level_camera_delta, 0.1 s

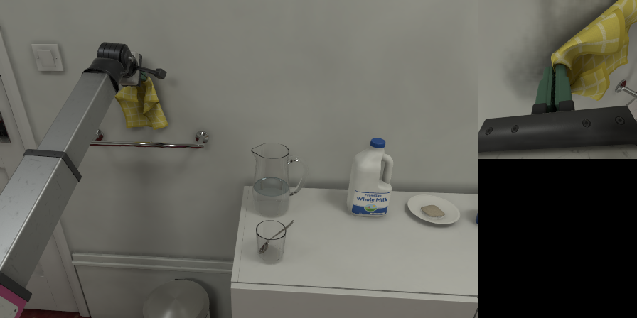R -316 362 1162, 8 54 84, -5 84 -54, 2. Camera 759, -1 50 87, 100 2 0

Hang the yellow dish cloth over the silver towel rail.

R497527506500500500499
